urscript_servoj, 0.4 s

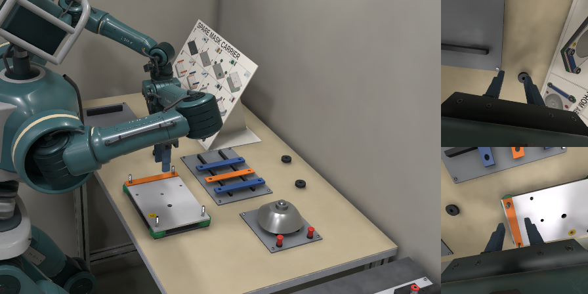R joints 110 20 -108 113 -77 73 88, 366 -33 81, 1 0 -100, 0 -100 0, 42. L joints 112 47 -121 100 -78 74 -49, 473 248 62, 0 0 -100, 99 -10 0, 42. Torso joints 352. Base. Camera -194 -1403 1002, 41 76 -50, 90 -44 6
servoj([1.9169, 0.3575, -1.8916, 1.9690, -1.3450, 1.2738, 1.5293]) # right
rq_move(158) # right
servoj([1.9548, 0.8222, -2.1153, 1.7438, -1.3548, 1.2835, -0.8547]) # left
rq_move(157) # left
set_torso([0.352])
set_base([0.000, 0.000, 0.0000])

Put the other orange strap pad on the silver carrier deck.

servoj([1.8568, 0.3417, -1.9019, 1.5589, -1.2971, 1.3464, 1.1359]) # right
servoj([1.9542, 0.8223, -2.1158, 1.7439, -1.3555, 1.2825, -0.8546]) # left
